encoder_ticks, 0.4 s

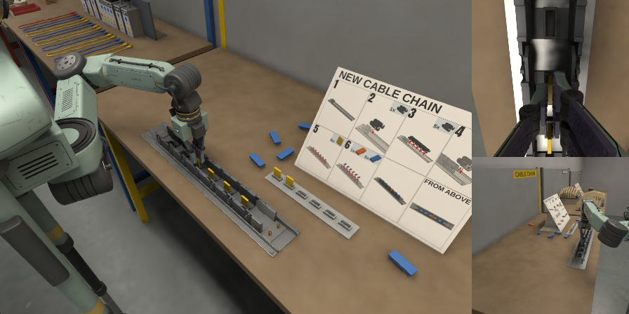R joints -72 99 70 140 -111 -95 19, 517 -1 48, 1 0 -100, 100 0 1, 4. Torso joints 611. Base. Camera 182 -585 643, 47 57 -67, 75 -67 -4
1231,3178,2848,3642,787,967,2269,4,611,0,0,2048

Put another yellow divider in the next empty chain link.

1230,3178,2848,3642,787,966,2269,19,610,0,0,2048
